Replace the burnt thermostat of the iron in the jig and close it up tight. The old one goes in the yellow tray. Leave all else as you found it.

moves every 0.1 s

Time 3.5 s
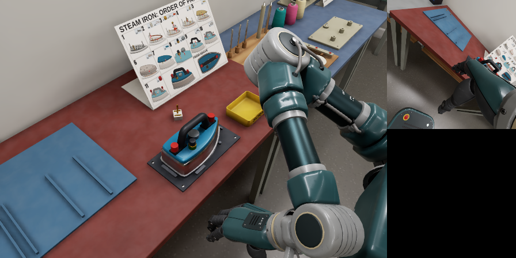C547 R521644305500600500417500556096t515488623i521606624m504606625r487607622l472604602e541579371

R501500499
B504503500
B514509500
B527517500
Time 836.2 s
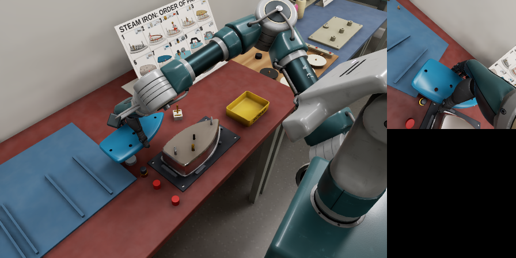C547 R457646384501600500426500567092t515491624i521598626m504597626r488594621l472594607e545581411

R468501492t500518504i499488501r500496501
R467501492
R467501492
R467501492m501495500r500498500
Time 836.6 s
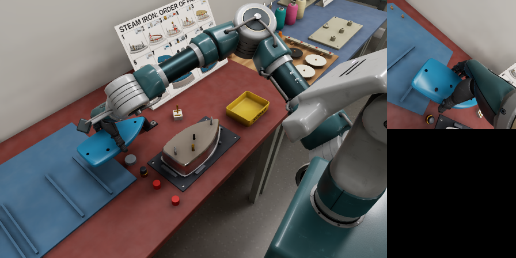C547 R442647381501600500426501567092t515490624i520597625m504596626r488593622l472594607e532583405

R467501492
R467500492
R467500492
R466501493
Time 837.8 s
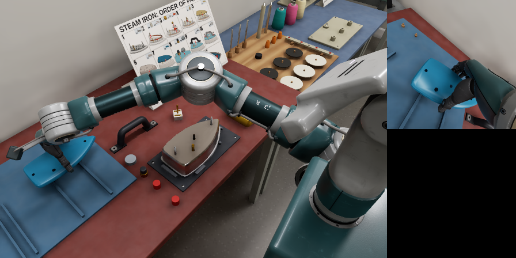C547 R406661374501600500426500567091t515490624i520597625m504596626r488594622l472594607e504600382

R500518499
R501512499
R502508498500500501500
hold
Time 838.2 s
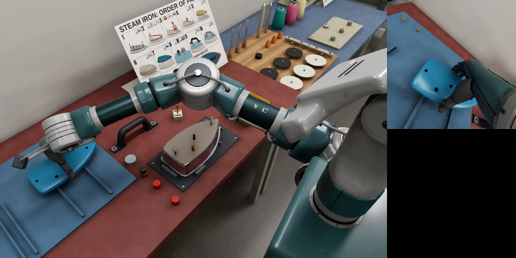C547 R406667374500600500426500567091t515490624i520597625m504596626r488594622l472594607e504603383

R501501499
hold
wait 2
R501500499
R501501499
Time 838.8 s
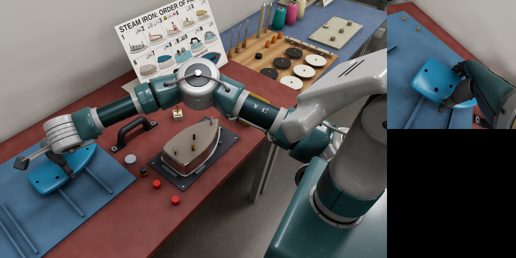C547 R406668374500600500426500567091t515490624i520597625m504596626r488594622l472594607e504603383

R501502500
R501502500
R500502499
R500502498
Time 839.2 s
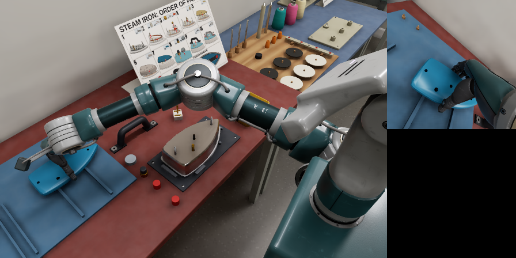C547 R406669374500600500426500567091t515490624i520597625m504596626r488594622l472594607e504604383

hold
R501501498
R501502498
R501499499
hold
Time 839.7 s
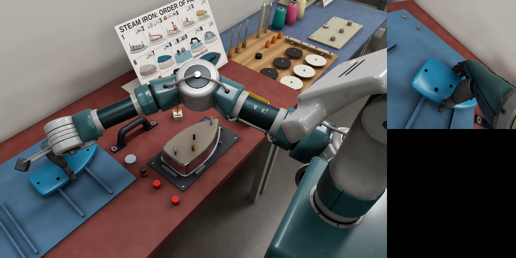C547 R406669374500600500426500567091t515490624i520598625m504596626r488594622l472594607e504604383

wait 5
Rt499518504i500488502m499495500r500497500
R500501498
hold
R501502499
hold
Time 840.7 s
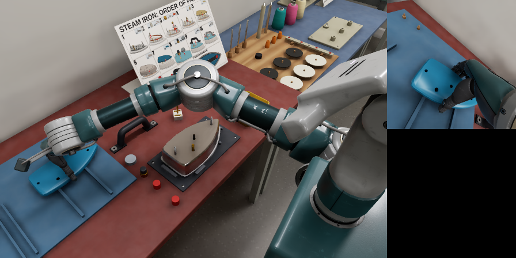C547 R406669374500600500426500567092t514490624i521597626m504596626r488594622l472594607e504604382

hold
R501499499
hold
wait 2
R501499499500500500500
